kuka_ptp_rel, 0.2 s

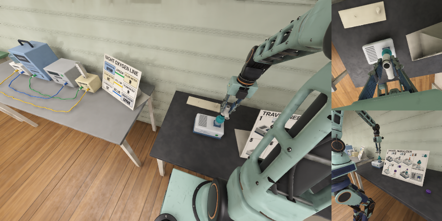R joints 0 16 -3 112 1 53 -7, 457 -23 228, 0 0 -100, 5 -100 0, 28. Torso joints 379. Base. Camera -9 159 708, 58 20 -79, 32 -95 0

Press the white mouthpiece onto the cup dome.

PTP_REL {A1 0.08, A2 0.38, A3 -0.02, A4 -0.19, A5 0.04, A6 -0.16, A7 -0.12}
GRIP(0.0)
